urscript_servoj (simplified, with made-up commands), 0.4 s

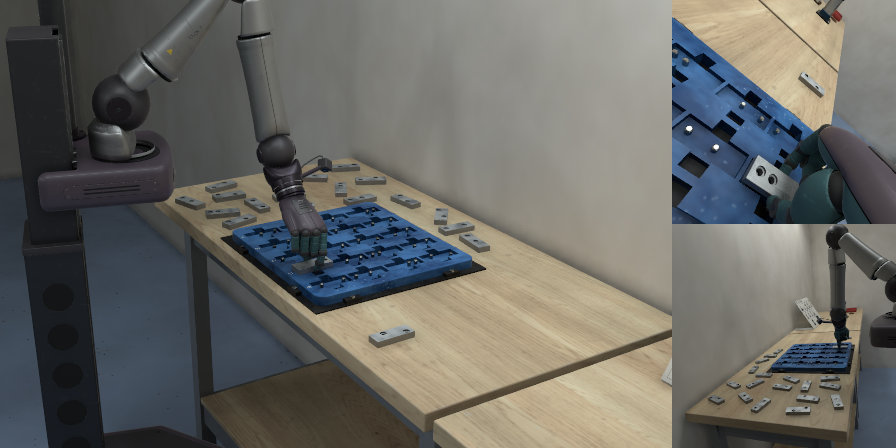R joints 8 46 -8 125 -112 27 169, 407 -190 35, 0 0 -100, 29 -96 0, 11, tips 15 29 124, 15 67 125, 6 44 64, -10 41 57, -19 34 62. Torso joints 761. Base. Camera -7 -1902 810, 24 90 -37, 97 -26 0
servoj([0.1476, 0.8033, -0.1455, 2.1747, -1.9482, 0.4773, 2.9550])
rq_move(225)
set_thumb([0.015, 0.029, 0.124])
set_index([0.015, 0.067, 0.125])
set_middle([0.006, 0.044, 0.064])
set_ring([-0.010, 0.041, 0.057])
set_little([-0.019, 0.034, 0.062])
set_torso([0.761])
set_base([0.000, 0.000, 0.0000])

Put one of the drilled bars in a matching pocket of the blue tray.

servoj([0.1969, 0.8245, -0.0948, 2.1683, -1.9759, 0.5138, 2.9667])
rq_move(255)
set_thumb([0.020, 0.070, 0.103])
set_index([0.023, 0.026, 0.103])
set_ring([-0.010, 0.041, 0.056])
set_little([-0.017, 0.034, 0.062])
